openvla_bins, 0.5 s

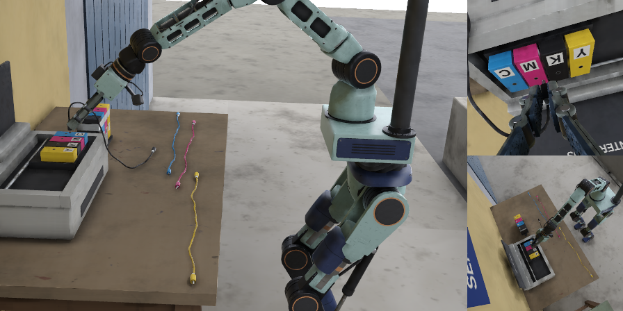R -417 -92 1655, -70 66 27, -1 37 -93, 11. Base. Camera 737, 4 -93 -37

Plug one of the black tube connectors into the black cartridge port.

118 135 123 128 128 128 0 128 128 128
